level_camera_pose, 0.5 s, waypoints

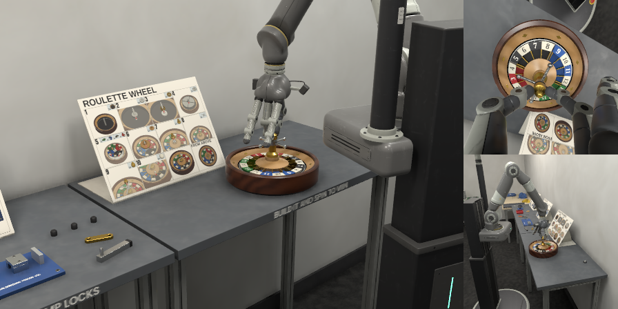R 120 553 1688, -1 100 1, -44 0 -90, 20, tips 0 -25 173, 30 115 165, 0 18 175, -30 118 163. Base. Camera 701, 0 35 94, 100 0 0
R530638672499600501456500410020t500500500i500500500m500500500r500500500 B500500500

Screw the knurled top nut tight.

R531639672500600500559500419033t500496503i500509493m500508502r500507495
